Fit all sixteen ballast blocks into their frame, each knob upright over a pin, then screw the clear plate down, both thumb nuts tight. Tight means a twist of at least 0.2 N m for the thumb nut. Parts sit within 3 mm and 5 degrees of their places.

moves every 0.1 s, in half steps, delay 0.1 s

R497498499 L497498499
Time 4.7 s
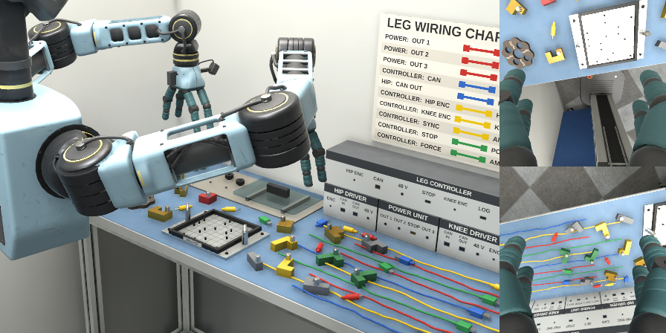C522 R521629568500600500437500578112t519434631i519566631m481566631r481434631e508585493 L464630647500600500563500422112t519566631i519434631m481434631r481566631e388586647

R499494498 L497494499
R499482498e500484504 L499482498e504484500
R498466497e499468503 L498466497e504468500
R496450498e499454503 L498450497e503454498
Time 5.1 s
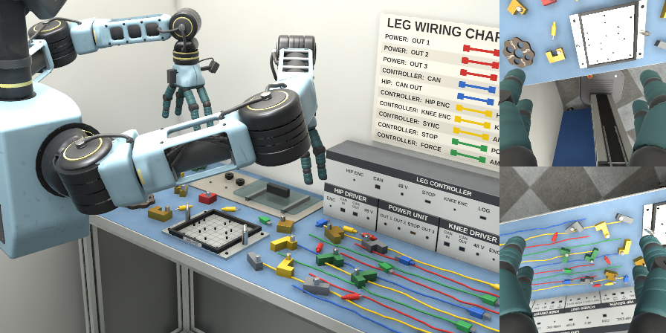C522 R521625568500600500437500578112t519434631i519566631m481566631r481434631e508582493 L464627647500600500563500422112t519566631i519434631m481434631r481566631e388584647

R496440498e499450505 L496440498e505450497
R497442499e499450505 L497442499e505450497
R497448499e500452504 L499448498e506452499
R497450499e500452504 L499452498e504452500
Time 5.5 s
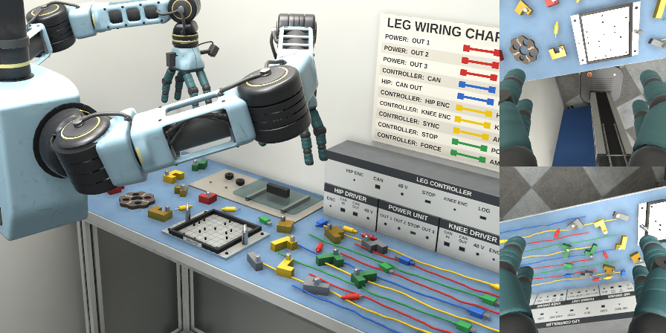C522 R521616568500600500437500578112t519434631i519566631m481566631r481434631e508573493 L464617647500600500563500422112t519566631i519434631m481434631r481566631e388575646

R499450498e500450504 L499450498e504450500
R499448498e500450504 L497448499e503450498
R499450498e500452504 L496450498e503452498
R496454498e500456504 L496454498e503456501
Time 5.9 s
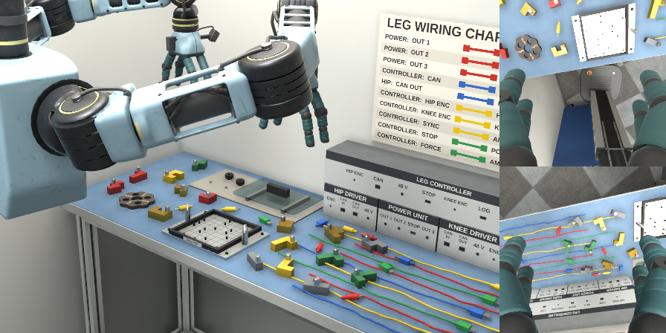C522 R521606568500600500437500578112t519434631i519566631m481566631r481434631e508564493 L464607647500600500563500422112t519566631i519434631m481434631r481566631e388565646

R497466499e501458502 L496466498e503458501
R497482499 L499480498
hold
hold
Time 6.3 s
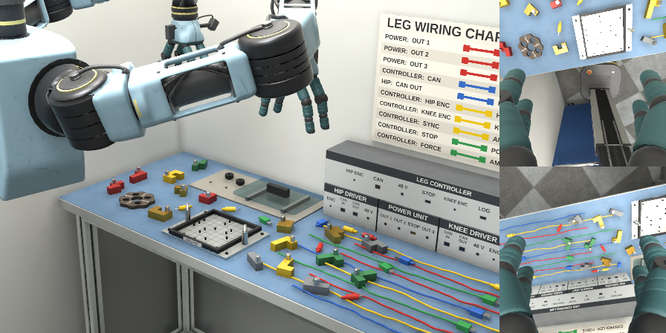C522 R521603568500600500437500578112t519434631i519566631m481566631r481434631e508558493 L464604647500600500563500422112t519566631i519434631m481434631r481566631e388560646

L497498499
hold
hold
B502500501
B507498503
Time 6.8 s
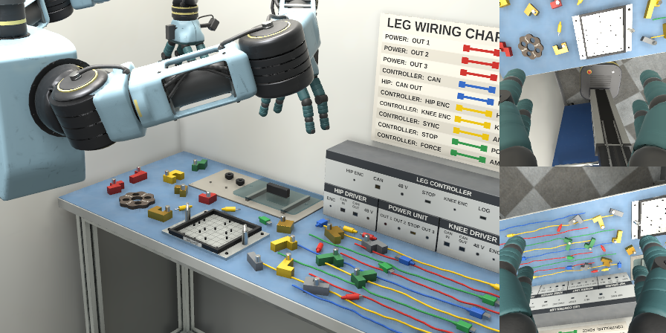C522 R521603568500600500437500578112t519434631i519566631m481566631r481434631e508558493 L464604647500600500563500422112t519566631i519434631m481434631r481566631e388560647

B514496505
B522495508
B529494511
B535492513
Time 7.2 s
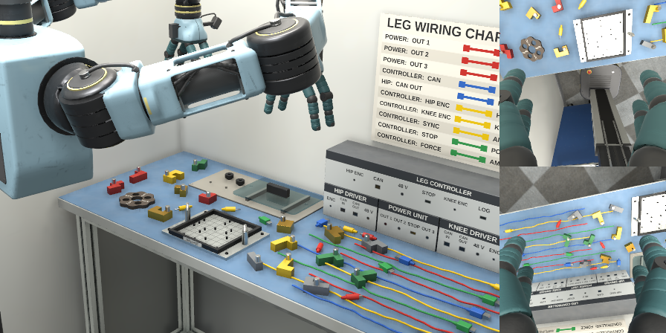C522 R526603573500600500436500577112t519434631i519566631m481566631r481434631e517558500 L468604651500600500564500424112t519566631i519434631m481434631r481566631e394560650

R500498500 B540491515
B544490517
B547489518
B550489519
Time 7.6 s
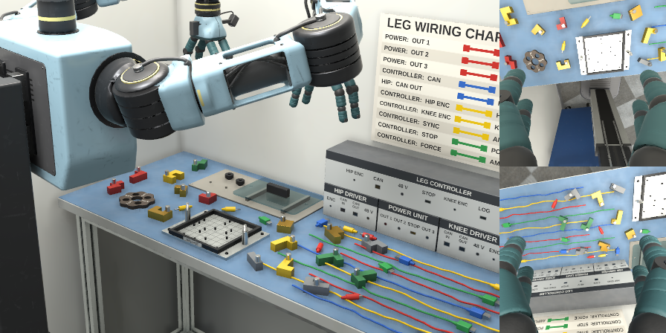C522 R541603589500600500432500573112t519434631i519566631m481566631r481434631e535558515 L479604663500600500568500427112t519566631i519434631m481434631r481566631e405560659

B551489520
B550489519
B549489518
B546490518
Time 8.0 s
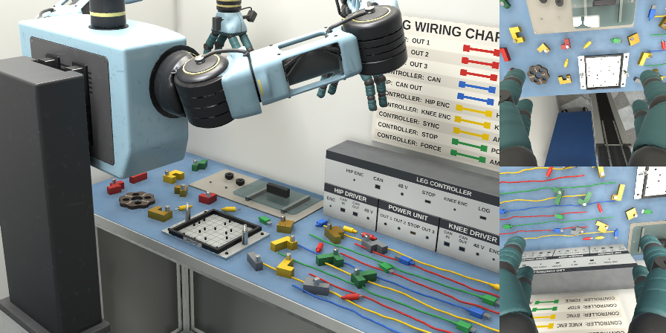C522 R557603608500600500428500569112t519434631i519566631m481566631r481434631e556558534 L491604679500600500572500431112t519566631i519434631m481434631r481566631e417560670

B542491516
B537492514
B532493512
B526494510
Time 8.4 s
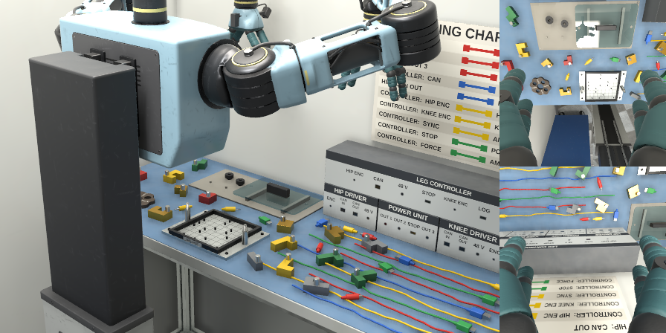C522 R569603624500600500425500566112t519434631i519566631m481566631r481434631e570558548 L500604692500600500575500434112t519566631i519434631m481434631r481566631e425560679

B518495507
B511497504
hold
hold
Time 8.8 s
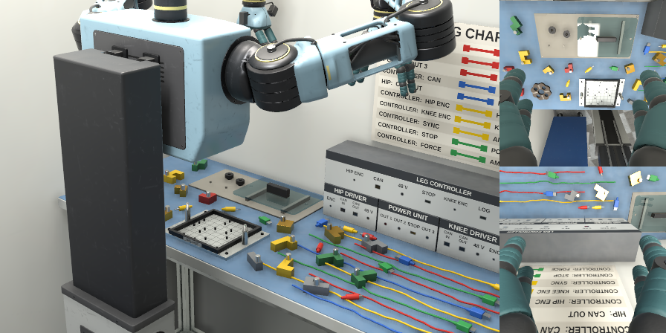C522 R574603630500600500423500564112t519434631i519566631m481566631r481434631e575558553 L504604697500600500577500436112t519566631i519434631m481434631r481566631e428560682

hold
hold
hold
hold
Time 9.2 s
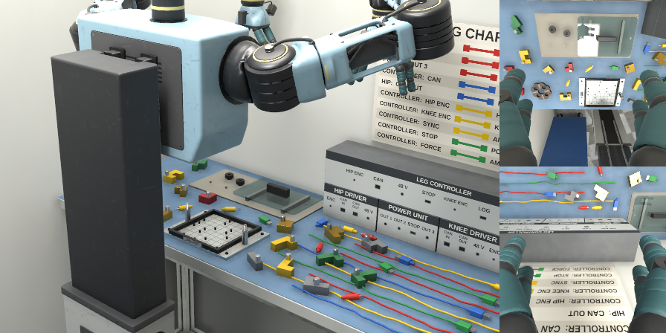C522 R573603629500600500424500564112t519434631i519566631m481566631r481434631e575558554 L503604696500600500577500436112t519566631i519434631m481434631r481566631e428560682

hold
hold
hold
Rt500508500i500492500m500492500r500508500 L490498499500496500500t500492500i500508500m500508500r500492500
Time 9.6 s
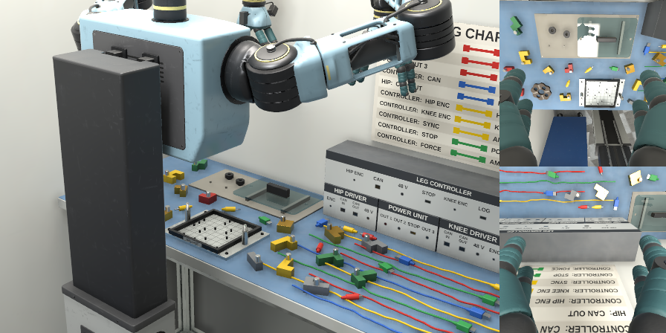C522 R574603630500600500424500564112t519434631i519566631m481566631r481434631e575558554 L503604697500600500576500436112t519566631i519434631m481434631r481566631e428560682

R498500497500498500500t500512500i500488500m500488500r500512500 L485500502500492500500t500488500i500512500m500512500r500488500
R498500497502494499500t500511500i500489500m500489500r500511500 L473500506500482500500t500489500i500512500m500512500r500488500
R496500493502492499500t500511499i500490499m500490499r500510499 L461500509498476501500t500489500i500511500m500511500r500489500
R495498491503490498500t500511500i500489500m500489500r500511500 L450498510498470501500t500489500i500511500m500511500r500489500
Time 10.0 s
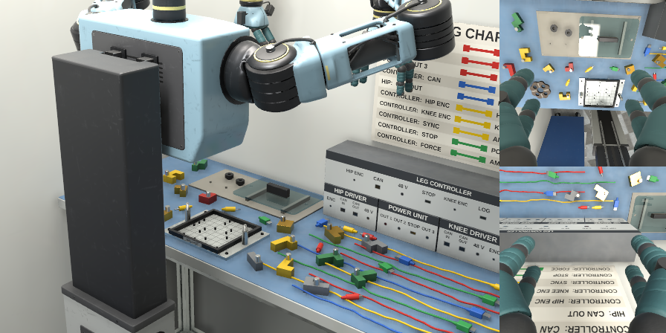C522 R574603630500600500422500563092t519446631i519554632m481554632r481446632e575558553 L500604697500600500581500441092t519554631i519446631m481446631r481554631e425560682

R495496491503490498500t500511500i500489500m500489500r500511500 L446498510498468501500t500489500i500511500m500511500r500489500
R495496491503488498500t500512500i500488500m500488500r500512500 L446498510498468501500t500489500i500511500m500511500r500489500
R495498491503488498500t500512500i500489500m500489500r500511500 L446498510498466501500t500489500i500511500m500511500r500489500
R495500491503488498500t500512500i500489500m500489500r500511500 L447498512498466501500t500489500i500511500m500511500r500489500
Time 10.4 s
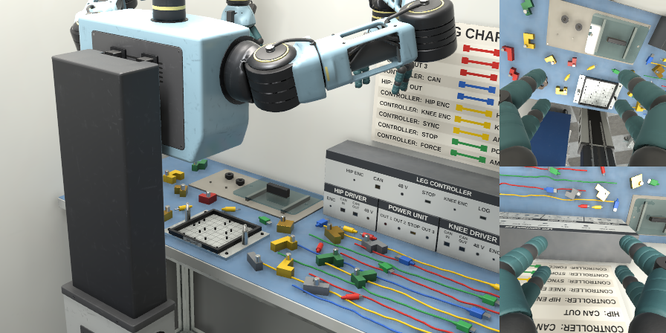C522 R573603628501600503417500556061t519463631i519540631m481540631r481460631e576559551 L490604700500600499592500461063t519538631i519460631m481460631r481540631e416561682

R498502492503490498500t500512500i500488500m500488500r500512500 L448500514498466501500t500488500i500511500m500511500r500489500
R498512492502490499500t500512500i500488500m500488500r500512500 L447510512498468501500t500488500i500512500m500512500r500488500
R497528490502490499500t500512500i500488500m500488500r500512500 L445524513498468501500t500487500i500512500m500512500r500488500
R497560490502490499500t500506500i500487500m500487500r500513500 L445554513498468501500t500489500i500513500m500513500r500487500
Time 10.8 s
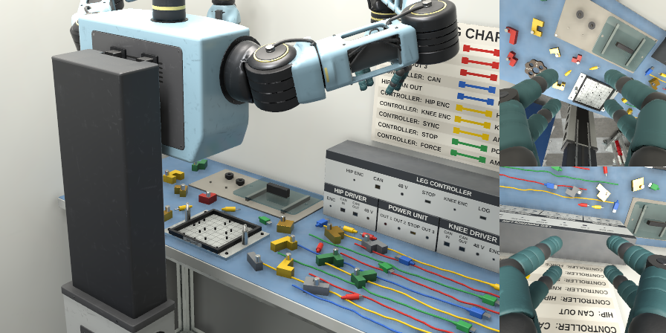C522 R573605627502600504414500551033t519478631i519527632m481527632r481473632e576560549 L480606703500600498598500481035t519523632i519473632m481473632r481527632e408563682

R495590491503488498500t500506500i500492500m500492500r500508500 L448582514498466501500t500494499i500508499m500508499r500489499
R495610491503488498500i500494500m500494500r500506500 L448604514498466501500t500496499i500506499m500506499r500494499
R497618490503490498500t500504499i500495498m500495498r500505498 L448614514498466501500t500497499i500504499m500504499r500497499e458534492
R497618490503490498500t500508497i500488496m500488496r500512496 L448618514500468500500t500493498i500510497m500510497r500492497
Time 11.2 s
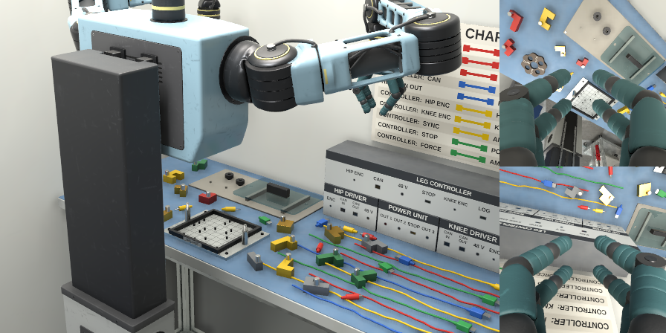C522 R572620626503600506411500546019t519483631i519518631m481518631r481482631e578567546 L472620706500600497600500499020t519517631i519481631m481481631r481518631e399570680

R496618489503488498500t500501500i500498500m500498500r500502500 L448618514500468500500t500499500i500503499m500503499r500496499
R496618489503488498500 L448620514500466500500t500495498i500509497m500509497r500490497
R497618490504488500500e502540503 L446618515500466500500t500503502i500498502m500498502r500502502
R497620490504490500500e501538506 L446618515500466500500t500503501i500497502m500497502
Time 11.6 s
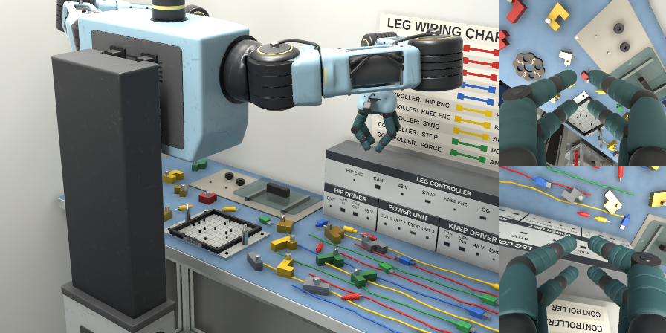C522 R572645625503600508408500538013t519485631i519515631m481515631r481485631e579575546 L462645709501600496597500523008t519512630i519488629m481488629r481511629e393576679

R497620490504490500500t500499500 L446618515499468498500e488524495
R497620490503490498500i500501500m500501500r500499500 L446620515499466498500e495528496
R497618490505490497500 L447618516500466500500e502526499
R498618489505490497500 L449616515502468499500r500501500
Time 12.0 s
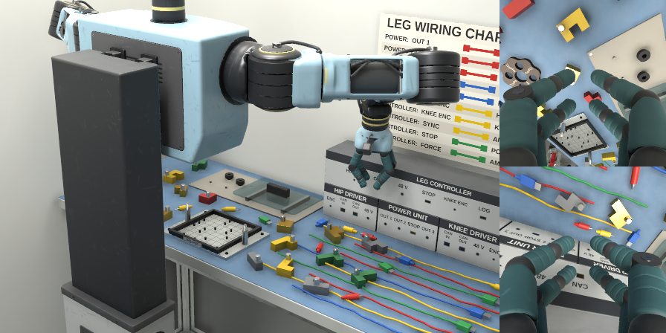C522 R571667624503599510405500532015t519484631i519516631m481516631r481484631e579582548 L452667712502600494591501543016t519516631i519484631m481484631r481515631e392581678

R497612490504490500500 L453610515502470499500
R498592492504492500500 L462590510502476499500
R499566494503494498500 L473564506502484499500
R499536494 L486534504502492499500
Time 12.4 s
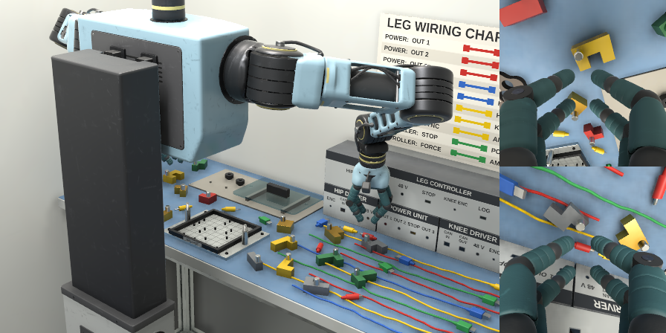C522 R571684623503599512404500527016t519484631i519516631m481516631r481484631e577590551 L445684715503600495583501556016t519516631i519484631m481484631r481516631e394586678

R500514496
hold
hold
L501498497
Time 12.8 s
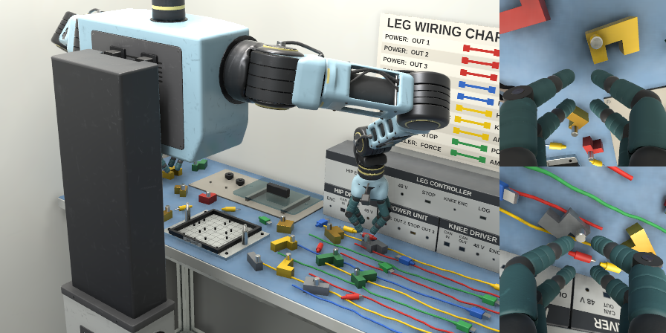C522 R571686622504599512404500527016t519484631i519516631m481516631r481484631e577591551 L444686715503600495582500557016t519516631i519484631m481484631r481516631e394587678

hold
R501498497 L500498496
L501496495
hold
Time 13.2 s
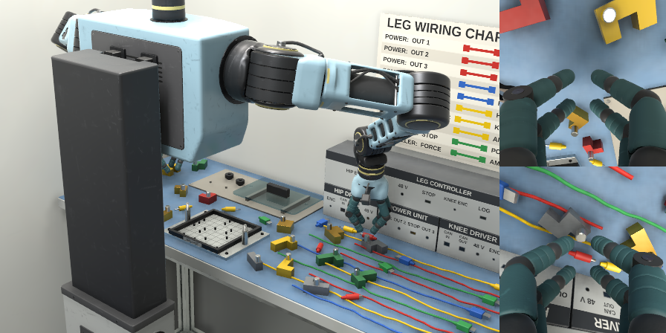C522 R571686623504599512404500527016t519484631i519516631m481516631r481484631e577591551 L445686715503600495582500557016t519516631i519484631m481484631r481516631e394587678

hold
hold
L497496511500498500500
L493496527500494500500
L488496551500490500500
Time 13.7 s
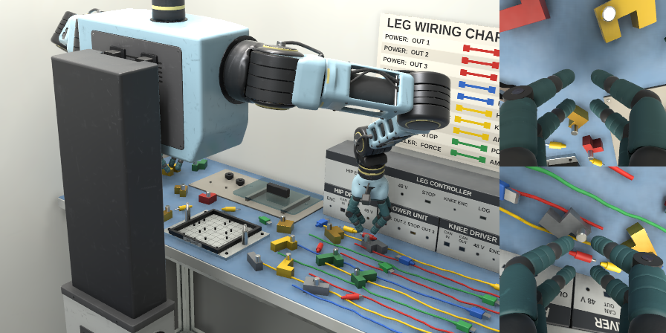C522 R571686622504599512404500527016t519484631i519516631m481516631r481484631e577591551 L444686717503600495581500558016t519516631i519484631m481484631r481516631e394587678

L486498568500488500500
L487500565500490500500
L490504547502492499500
L493502525
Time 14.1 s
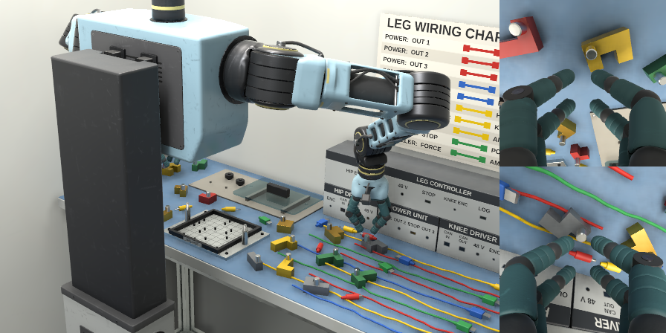C522 R571686623504599512404500527016t519484631i519516631m481516631r481484631e577591551 L442686728504600494578501563016t519516631i519484631m481484631r481516631e400590680

L496500509
hold
hold
hold
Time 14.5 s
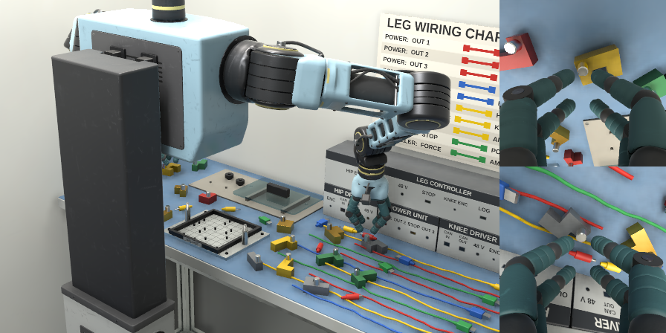C522 R571686622504599512404500527016t519484631i519516631m481516631r481484631e577591551 L442686730504600496577500564016t519516631i519484631m481484631r481516631e401590680

L501510497
L500520496
L500524496
L501518497
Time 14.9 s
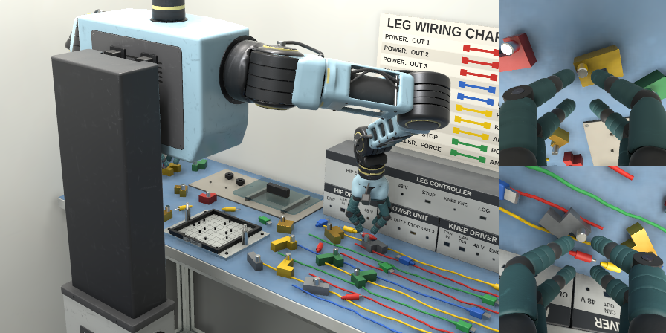C522 R571686623504599512404500527016t519484631i519516631m481516631r481484631e577591551 L442689730504600496577500564016t519516631i519484631m481484631r481516631e402592680

L501510497
hold
hold
hold
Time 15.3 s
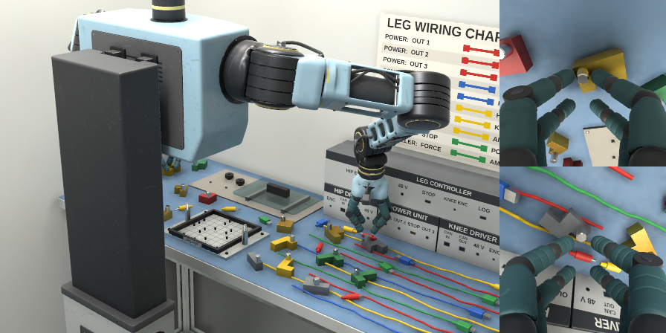C522 R571686622504599512404500527016t519484631i519516631m481516631r481484631e577591551 L442691730504600496577500564016t519516631i519484631m481484631r481516631e403593680

L499500498t500496500i500505500m500505500r500495500
L499500498499498503500
Lt500496500i500505500m500505500r500495500
L498500497500500500500t500496500i500501500m500505500r500494500
L498500497500502500500t500501500i500500499m500505500r500495500
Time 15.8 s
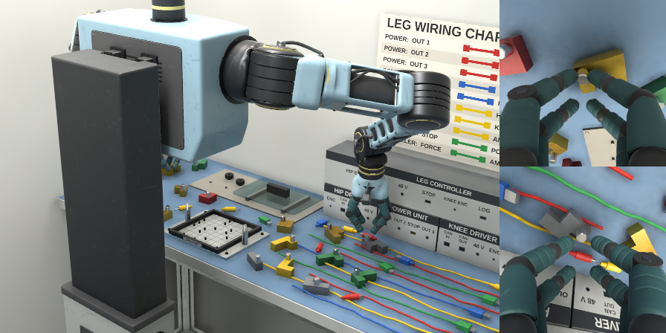C522 R571686622504599512404500527016t519484631i519516631m481516631r481484631e577591551 L442691730503600496577500564010t519512631i519487632m481490631r481509631e404593680

Lm500505500r500494500
Lt500499499i500503499m500501499r500498499
Lt500490496i500516493m500513493r500487493
Lt500482492i500527486m500524485r500476485
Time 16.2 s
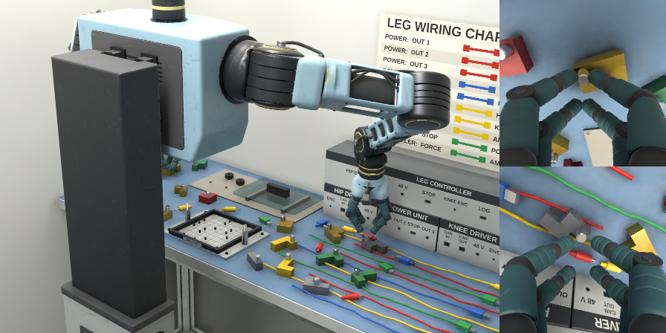C522 R571686622504599512404500527016t519484631i519516631m481516631r481484631e577591551 L442691730503600495577501564007t519512630i519489631m481494630r481505630e404593680

Lt500477488i500533479m500530479r500470478
Lt500480490i500529482m500526482r500474482
Lt500487495i500521490m500518490r500482490
Lt500491497i500516494m500512494r500488494
Li500516493
Lt500490496
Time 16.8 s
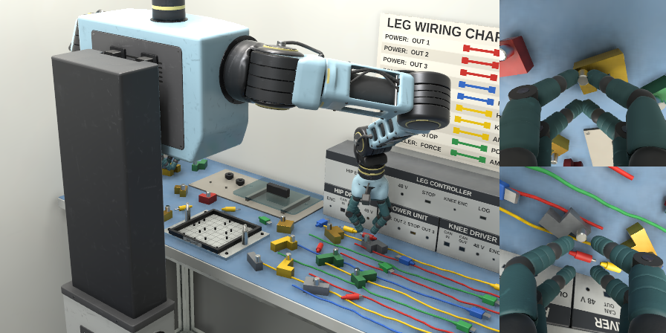C522 R571686622504599512404500527016t519484631i519516631m481516631r481484631e577591551 L442691730503600495577501564006t519511631i519489631m481494630r481505630e403593680

Lt500487494i500519490m500516491r500484491
L501496497t500489495i500516492m500513493r500487493
L501494497t500490496
L499490498
L501484497
L502474492
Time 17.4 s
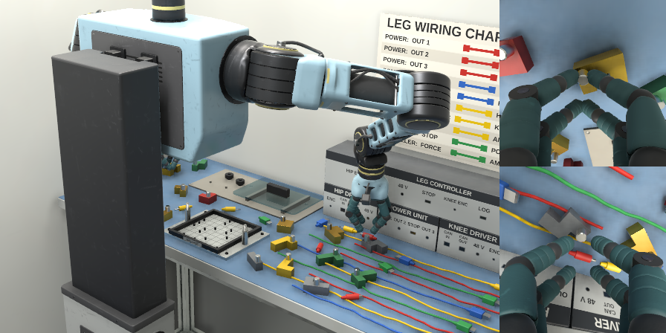C522 R571686623504599512404500527016t519484631i519516631m481516631r481484631e577591551 L442691730503600495577501564006t519512631i519489631m481494630r481505630e403592680

L505464481
L516446456502502499500
L528436428501504497500t500487494i500519491m500516491r500484491
L538446402501506497500t500484493i500522489m500520489r500481489e450464485
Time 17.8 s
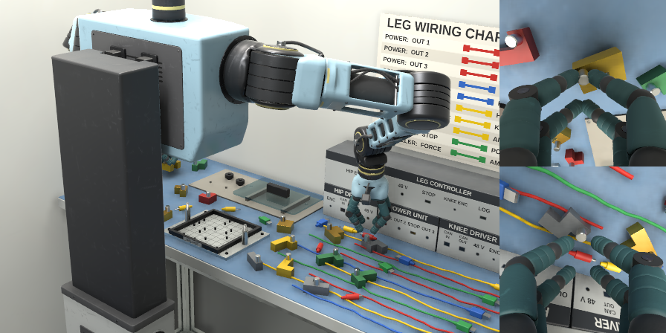C522 R571686623504599512404500527016t519484631i519516631m481516631r481484631e577591551 L444684726503600496577500563007t519512631i519489631m481494630r481505630e396587679

R500498496 L544466385501506497500t500482491i500525486m500522486r500478486e463474487
L549484377501506497500t500480490i500528484m500525484r500475484
L552492373500506496500t500479488i500531481m500528481r500473481
L552496373500506496500t500478488i500532480m500529480r500471480
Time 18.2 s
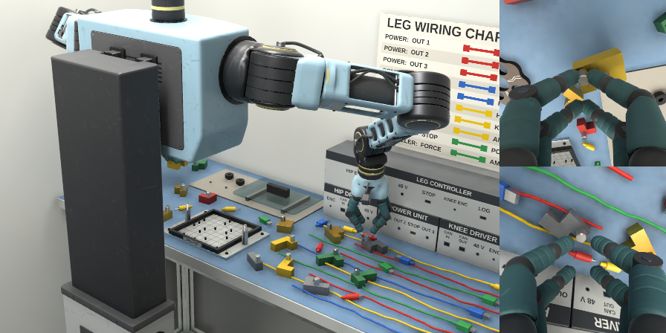C522 R571686622504599512404500527016t519484631i519516631m481516631r481484631e577591551 L451678706505600497580498561006t519511631i519489631m481495630r481505630e390583677

L549498373500508496500i500532479
L549498373501508497500
L549498373501508497500
L550498374500506496500e537508516
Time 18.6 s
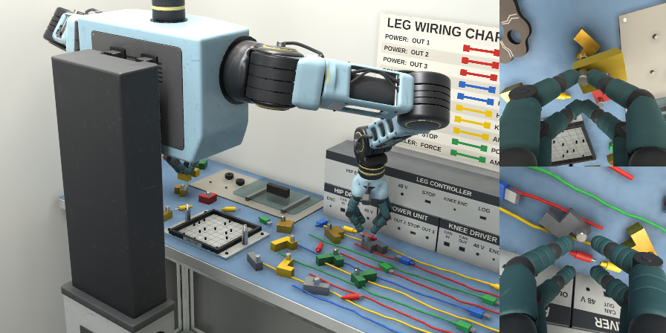C522 R571686622504599512404500527016t519484631i519516631m481516631r481484631e577591551 L460678683506600498582496557005t519511630i519489631m481495630r481505630e391585677

L550498374500506496500
L550498374500506496500
L548500378501506497500
L542510393501506497500
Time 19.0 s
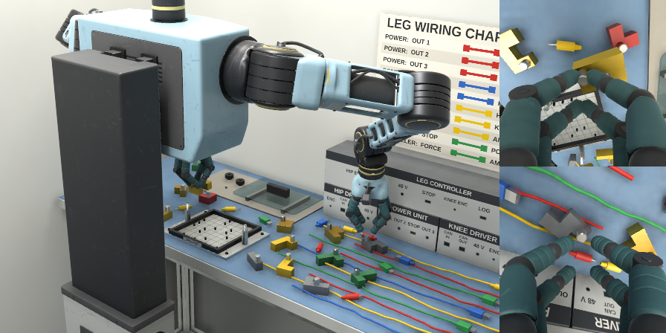C522 R571686622504599512404500527016t519484631i519516631m481516631r481484631e577591551 L470678659509600498584494553005t519511630i519489631m481495630r481505630e401588681

L534524411501506497500
L520532442
L510532469
L500522488e514508501
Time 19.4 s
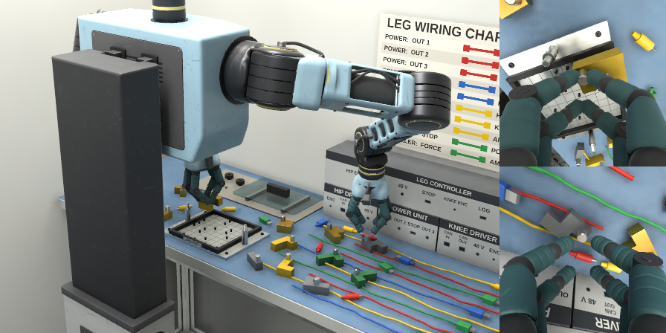C522 R571686622504599512404500527016t519484631i519516631m481516631r481484631e577591551 L475683647509600498586493551005t519511630i519489631m481495630r481505630e410594681

hold
hold
hold
hold
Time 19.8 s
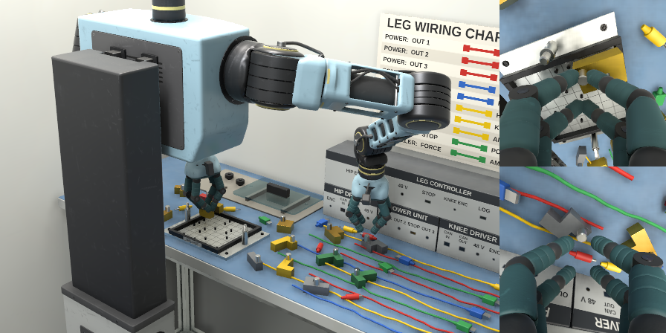C522 R571686622504599512404500527016t519484631i519516631m481516631r481484631e577591551 L475685646510600498586493551005t519510630i519489631m481495630r481505630e411594682

hold
hold
L498498501
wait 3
R500510500 L498500497496502500500
R501520502 L500504496492504502500
R500524500 L500504496493504504500
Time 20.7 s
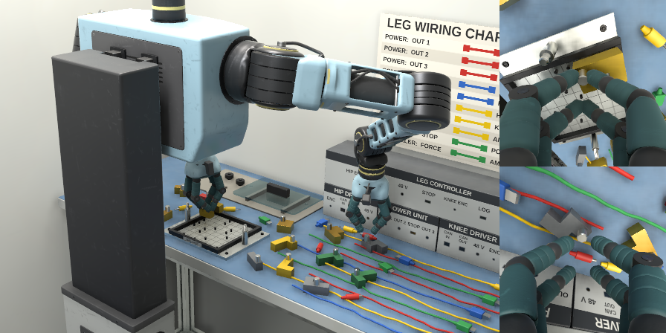C522 R571687623504599512404500527016t519484631i519516631m481516631r481484631e577591552 L475685646509600496586494551005t519510630i519489631m481495630r481505630e411594682

R500522500 L501504497
R499514498 L501504497498502501500
L499506498
L497508499
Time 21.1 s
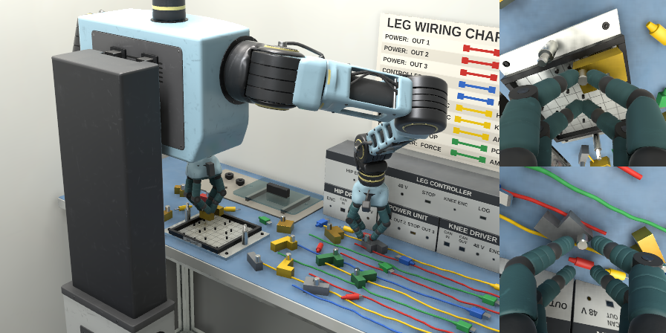C522 R571691623504599512404500527016t519484631i519516631m481516631r481484631e576593553 L475687646507600493587497549005t519510630i519489631m481495630r481505630e412595682

L498508501
L498508501
L497506499
L497504499
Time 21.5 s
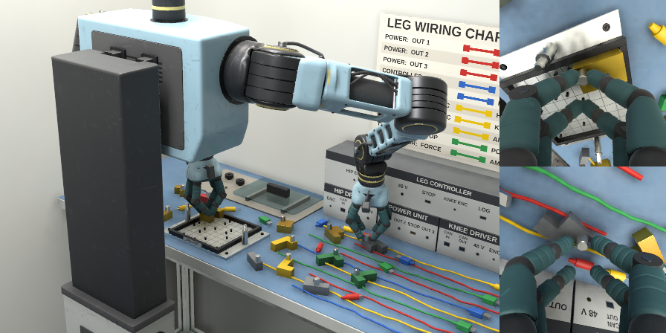C522 R571691623504599512404500527016t519484631i519516631m481516631r481484631e576593553 L475689646507599493587497549005t519510630i519489631m481495630r481505630e412595681

hold
hold
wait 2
Rt500505500i500495500m500495500r500505500 L499500498t500484492i500526486m500522486r500478486
R499500498501498502500 L499500498500498500500t500494498i500509496m500508496r500492496
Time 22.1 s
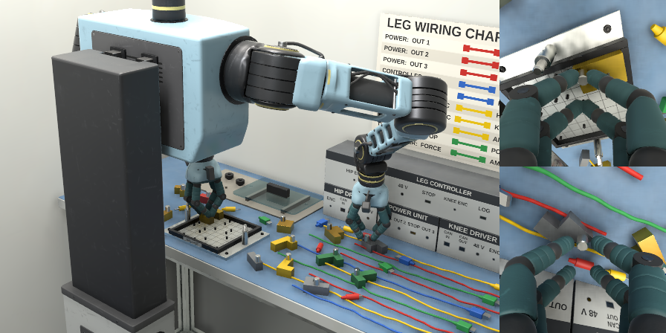C522 R571691623504599512404500527015t519484631i519516631m481516631r481484631e576593553 L475689646507599493587497549005t519511630i519489631m481495630r481505630e412595681

Rt500505500i500495500m500495500r500505500 Lt500501500i500499500m500499500r500501500
R499500498500500500500t500499500m500495500r500505500 L499498498502500499500t500503500i500497500m500497500r500503500
Rt500499500i500500499m500495500r500505500 Lt500505500i500495500m500495500r500505500
Rm500495500r500505500 L499496498t500507500i500494500m500491500r500509500
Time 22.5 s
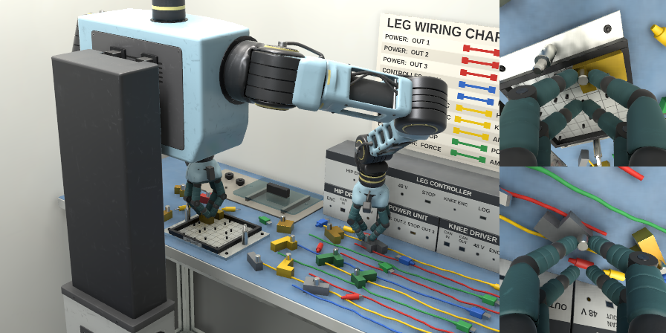C522 R571691623503599513404500526009t519487631i519513632m481510631r481490631e576593553 L475689646508600494587496550011t519513631i519487631m481492630r481507630e412596681

Rt500501500i500498500 L499484498t500505500m500491501r500509501
Rt500509496i500485494m500488494r500512494 L498470501500498500500t500501500i500498500r500507501
Rt500517492i500473487m500477486r500523486 L496454509500490500500
Rt500522488i500466479m500470478r500530478 L493448527500476500500r500502500
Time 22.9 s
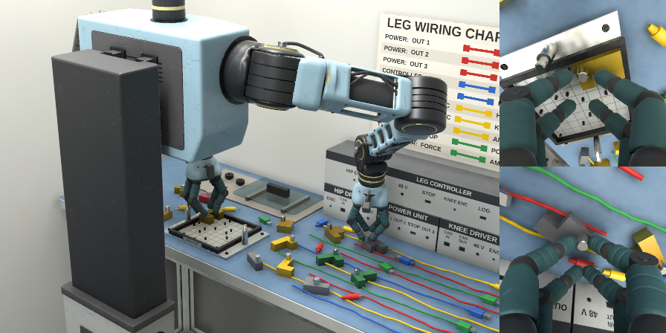C522 R571691623503599512404500527007t519488631i519511631m481506631r481494631e576593553 L475686647508600494586496550020t519518631i519482631m481484631r481516631e410594682

Rt500516492i500474486m500478486r500522486 L481460564498446501500
Rt500510496i500484492m500487493r500513493 L470478600499414503500m500499500r500501500e437472490
Rt500509497i500485493m500488494r500512494 L460492631499390503500e434476485
Rm500488493r500512493 L454500649499378503500e442482483
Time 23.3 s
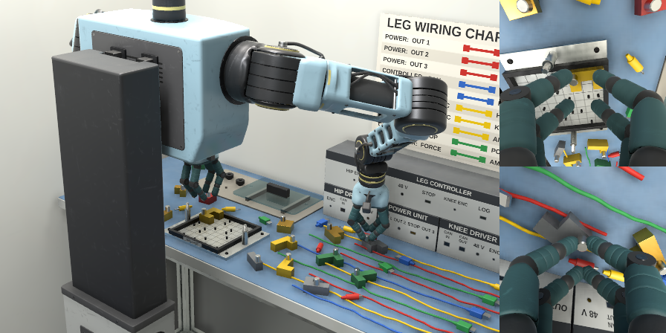C522 R571691623503599513404500527006t519489630i519511631m481505630r481495630e576593553 L471679660509600497562497578020t519518631i519482631m481483631r481517631e400589680

Rt500510496 L450514653499376503500e457490485
L449528644499382503500
R499496498 L457536614499406503500
R499494498 L469534578500434500500
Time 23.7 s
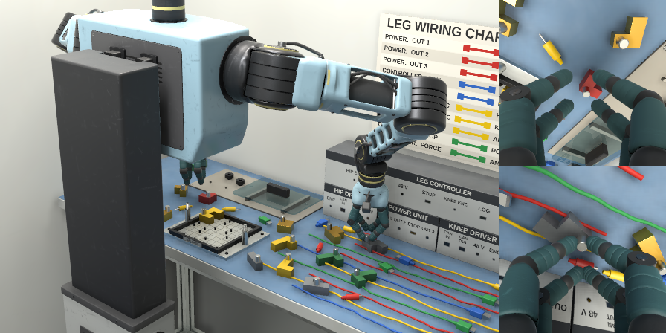C522 R571691623503599512404500527006t519488631i519511631m481506630r481494630e576593552 L463682687508600501492499600020t519518631i519482631m481482631r481518631e394588678

R499490498 L483524542500464500500
R498486497
R494476497 L497502502503496501500
R484466500
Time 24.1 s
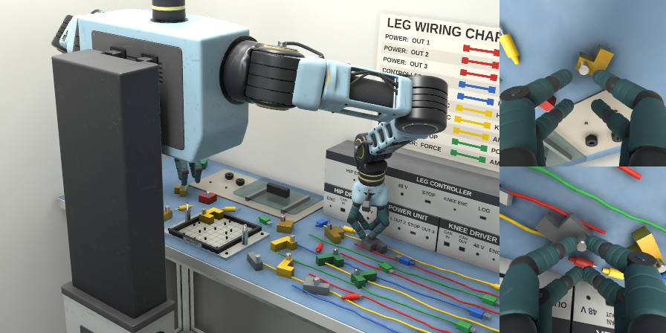C522 R571689623503599513404500527006t519488631i519511631m481506630r481494630e577592552 L460686695507600503470500595020t519518631i519482631m481482631r481518631e394589678

R456450504498496501500
R426440508497492499500i500483492m500486493r500514493
R397448513496488498500t500513494i500480489m500483490r500517490e495482535
R378468517496486498500t500516493i500477487m500480488r500520488e488490555
